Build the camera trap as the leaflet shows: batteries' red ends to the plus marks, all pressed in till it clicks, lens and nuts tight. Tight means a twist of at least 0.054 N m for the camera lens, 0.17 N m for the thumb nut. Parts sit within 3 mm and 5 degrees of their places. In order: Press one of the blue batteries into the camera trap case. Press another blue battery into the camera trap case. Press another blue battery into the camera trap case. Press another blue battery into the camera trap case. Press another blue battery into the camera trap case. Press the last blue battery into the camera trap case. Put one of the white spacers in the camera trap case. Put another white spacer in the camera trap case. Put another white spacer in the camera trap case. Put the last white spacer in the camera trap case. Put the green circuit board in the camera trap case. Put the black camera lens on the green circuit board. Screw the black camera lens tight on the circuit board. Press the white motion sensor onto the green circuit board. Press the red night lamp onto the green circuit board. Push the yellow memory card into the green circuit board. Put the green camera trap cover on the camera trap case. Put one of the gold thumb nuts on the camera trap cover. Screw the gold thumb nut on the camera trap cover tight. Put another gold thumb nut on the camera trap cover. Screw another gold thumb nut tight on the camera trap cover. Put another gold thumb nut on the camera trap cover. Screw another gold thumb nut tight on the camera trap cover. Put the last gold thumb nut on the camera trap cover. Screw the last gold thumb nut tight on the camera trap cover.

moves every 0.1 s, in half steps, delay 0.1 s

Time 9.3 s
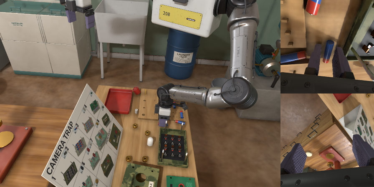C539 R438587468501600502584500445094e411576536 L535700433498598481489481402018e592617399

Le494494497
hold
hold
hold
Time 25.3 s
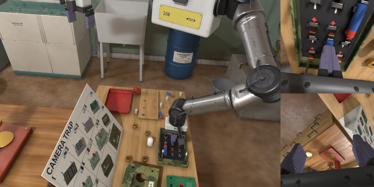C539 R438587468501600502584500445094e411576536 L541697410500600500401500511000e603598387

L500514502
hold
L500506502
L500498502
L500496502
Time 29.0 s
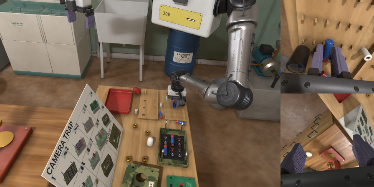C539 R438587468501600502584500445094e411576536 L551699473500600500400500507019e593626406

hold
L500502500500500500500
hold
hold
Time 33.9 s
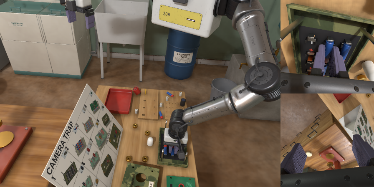C539 R438588468501600502584500445094e411576536 L539698395501600500401501511015e601595386

hold
hold
hold
hold
L502486498
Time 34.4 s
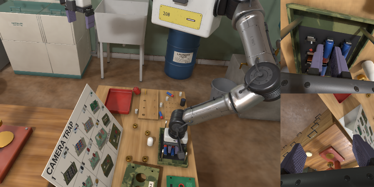C539 R438587468501600502584500445094e411576536 L539698395501600500401501511019e601595386

L502476496500500500481
L500478496
hold
hold
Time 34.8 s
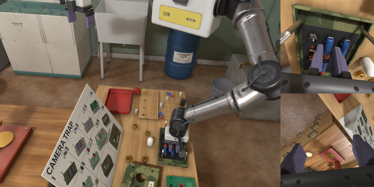C539 R438587468501600502584500445094e411576536 L540695395501600500401501511019e602593385

hold
hold
hold
L500508500
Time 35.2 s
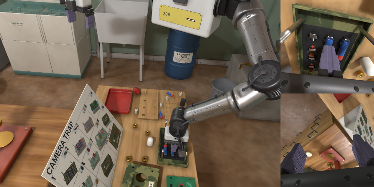C539 R438587468501600502584500445094e411576536 L540695395501600500401501511000e602593385

L500516502
L500518502
L498514500
hold
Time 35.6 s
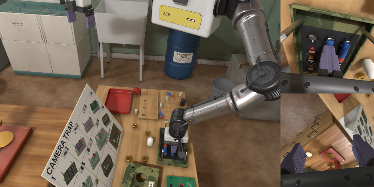C539 R438587468501600502584500445094e411576536 L540697395501600500401501511000e601594385

hold
L498504498
L498496498
L498494498
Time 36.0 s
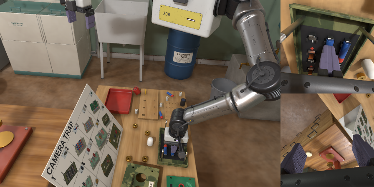C539 R438588468501600502584500445094e411576536 L540697395501600500401501511000e601594385

hold
hold
hold
L502468500
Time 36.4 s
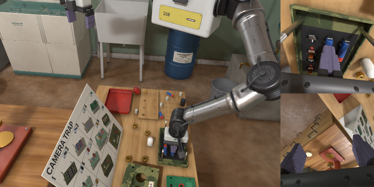C539 R438587468501600502584500445094e411576536 L539696395501600500401501511000e602593385

L503438504500498500526
L502416518500494500500e524446485
L501418542500490500500
L501438577500482500500
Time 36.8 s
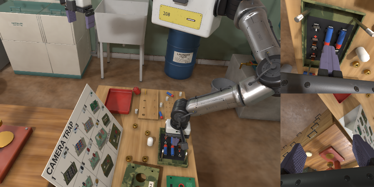C539 R438587468501600502584500445094e411576536 L540681399500600500400500508000e606585383

L505466607500476500500
L507490624502470500500
L505498626502470500500
L508502622500468498500
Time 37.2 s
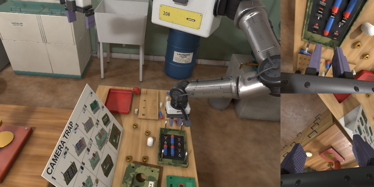C539 R438587468501600502584500445094e411576536 L541677421500600500401500488026e605590384

L510502622500468500500
L513504624500468500500e469566526
L515504627502470500500
L513502626502470500500
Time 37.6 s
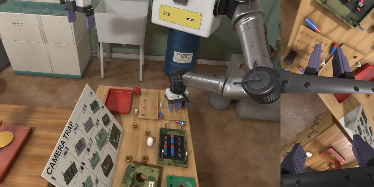C539 R438587468501600502584500445094e411576536 L544677446500600500406500467026e599604390

L511498624500470500500
L509496628500468500500
L505498629500468500500
L507502628500470500500
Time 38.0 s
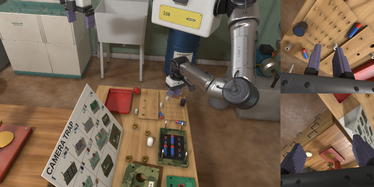C539 R438587468501600502584500445094e411576536 L547677471500600500415500447026e591622403

L509504624500470500500e459584592
L509514608500474500500
L506526585500480500500
L502538549500488500500
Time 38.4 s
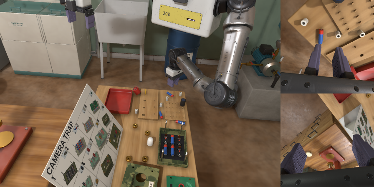C539 R438587468501600502584500445094e411576536 L549680493500600500427500432026e585637421

L502538518
L500526502
L500510500502500500500
hold
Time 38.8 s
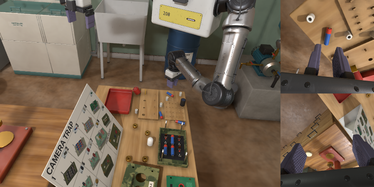C539 R438587468501600502584500445094e411576536 L549685495500600500428500430026e586639424

hold
L498520498
L498542496
L502554496
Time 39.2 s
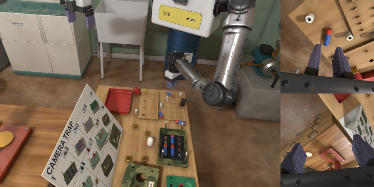C539 R438587468501600502584500445094e411576536 L549688495500600501428500430026e586639424

L504550498
L504542498
L502534498
L500528498
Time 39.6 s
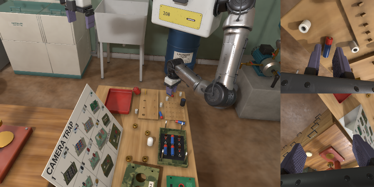C539 R438587468501600502584500445094e411576536 L549698494500600501428500430026e589641425

L500522500
L500512500
hold
hold
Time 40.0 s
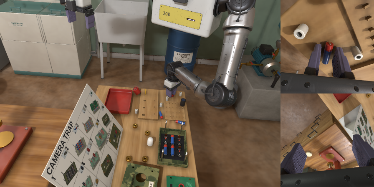C539 R438587468501600502584500445094e411576536 L549701494500600501428500430026e590641425

L500500500500500500483
hold
L500500498
hold
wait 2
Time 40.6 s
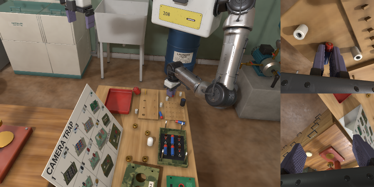C539 R438587468501600502584500445094e411576536 L549701494500600501428500430013e590641425

hold
L500500500500500500496
L500500500500500500504
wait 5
L502472502e491494493
L502442502e485490488
L500416502
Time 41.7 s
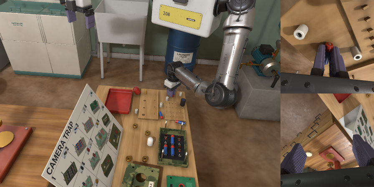C539 R438587468501600502584500445094e411576536 L550697494500600501428500430013e588640424

L500406498500496498500
L502406486500488498500
L498416466498474500500
L498438431498452500500
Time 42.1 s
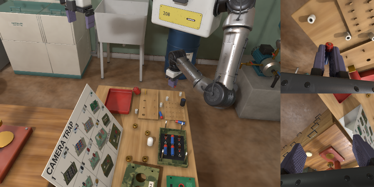C539 R438587468501600502584500445094e411576536 L550679493500600501432501427013e588638421

L500460403500430500500e576474455
L508480384500412500500e604468452
L511490376500406500500e614464459
L509496374500404500500e610462469
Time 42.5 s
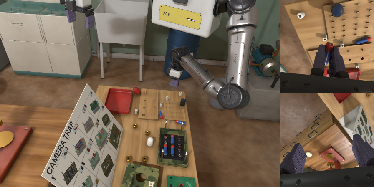C539 R438587468501600502584500445094e411576536 L552671472500600501477501403013e607632412

L504498369498404500500e598460475
L499498371498404500500e581462483
L495498373498404500500e566466488
L499498371500404500500e558468491
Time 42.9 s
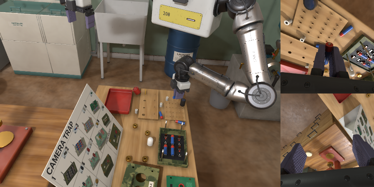C539 R438587468501600502583500445094e411576536 L554671446500600501544501410013e624624407

L502498369500406500500e551470492
L504504369498406500500e541474495
L503514377498410500500
L501534405498430500500
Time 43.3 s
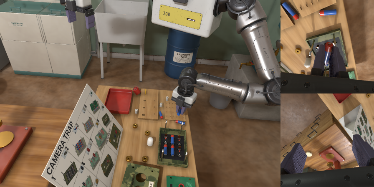C539 R438587468501600502584500445094e411576537 L556671421500600501591500457013e633619406

L502554436500450500500
L500570464498472502500
L500576482498488502500
L498568496500498500500
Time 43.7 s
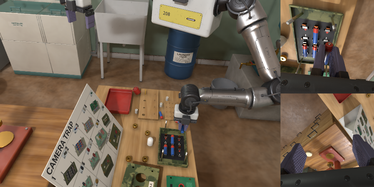C539 R438587468501600502584500445094e411576537 L556682410500600500599500489013e633622409

L498554502500500500500
L498536500
L498522500
L500510500
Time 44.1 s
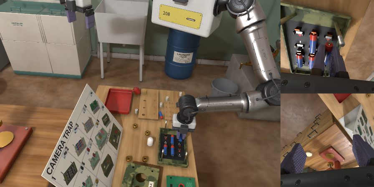C539 R438587468501600502584500445094e411576536 L556693409500600500599500489013e631625412

hold
hold
L500512500
L500524500
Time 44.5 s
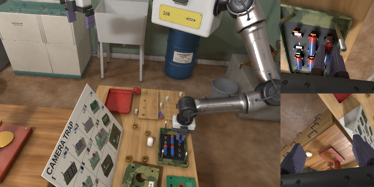C539 R438587468501600502584500445094e411576536 L556693409500600500599500489013e631626412

L500526500
L502520500
L502516500
L502516500
